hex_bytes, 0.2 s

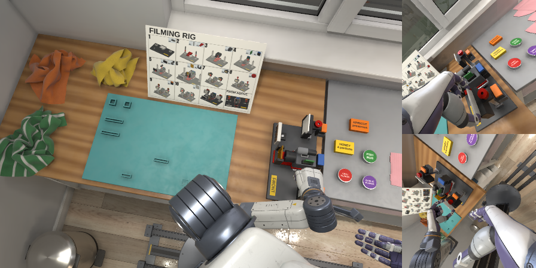R 456 860 -13, -94 -4 33, 4 97 24, 96, tips 15 -12 123, 21 106 124, 4 106 125, -13 107 122, -28 104 102. L 331 975 148, 1 100 0, -21 0 -98, 41, tips 15 -8 124, 15 -83 126, 7 -45 62, -10 -43 56, -22 -42 51. Base. Camera 1139, 0 95 31, 100 0 0

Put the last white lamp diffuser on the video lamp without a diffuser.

8008008008008008000008008008008008008008008008008008008008008008008037FC823800800800BAA800800800800800800800800800800800800800800800800800800
